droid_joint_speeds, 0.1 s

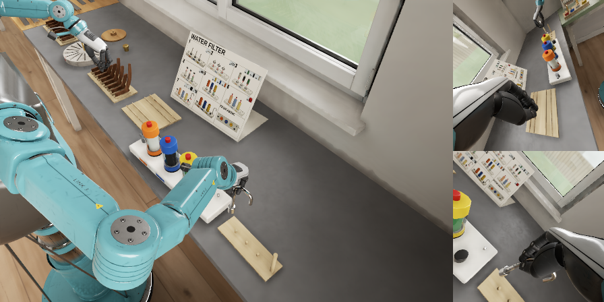R joints 65 83 -83 111 58 -38 33, 446 -400 179, 0 0 -100, 99 16 0, 0, tips 15 39 124, 24 51 125, 7 55 126. L joints 77 83 -82 115 101 -49 -29, 405 317 248, -1 0 -100, -58 82 1, 0, tips 15 -43 123, 24 -50 125, 6 -51 124. Torso joints 380. Base. Camera 70 -820 948, 44 53 -73, 77 -64 0

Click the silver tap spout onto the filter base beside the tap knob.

[-0.02, -0.20, 0.06, 0.16, -0.29, -0.22, 0.33, 1.00, 0.000, 0.000, 0.000, 0.000, 0.000, 0.000, 0.000, 0.000, 0.000, 0.00, 0.00, 0.00, 0.00, 0.00, 0.00, 0.00, 1.00, 0.000, 0.000, 0.000, 0.000, 0.000, 0.000, 0.000, 0.000, 0.000, 0.000, 0.000, 0.000, 0.00]
